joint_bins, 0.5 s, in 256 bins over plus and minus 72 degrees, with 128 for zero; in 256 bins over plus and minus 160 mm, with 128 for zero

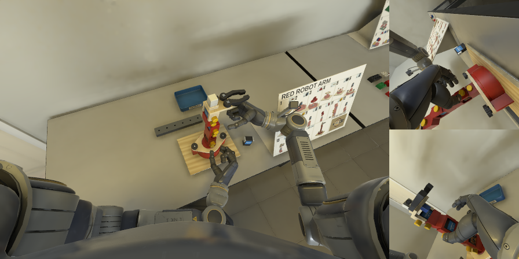R joints 73 24 -74 80 114 -78 -3, 419 -94 961, -40 92 0, 92 40 0, 74, tips 15 2 125, 24 91 126, 6 91 125, -10 40 67, -21 39 60. L joints -90 -4 4 87 -83 -69 6, 330 -78 847, 92 37 -14, -36 93 8, 26, tips 15 -26 124, 24 -68 125, 6 -67 125, -10 -40 66, -21 -39 60. Torso joints 597. Base. Head 2 61. Camera 98 1 1440, 48 2 -87, 3 -100 0

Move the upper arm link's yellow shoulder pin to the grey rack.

130 126 127 130 126 128 129 173 128 131 128 128 125 128 128 124 128 128 128 128 128 128 128 128 127 128 129 128 129 128 71 128 128 128 128 128 128 128 128 128 128 128 128 128 128 128 128 128 128 128 128 128
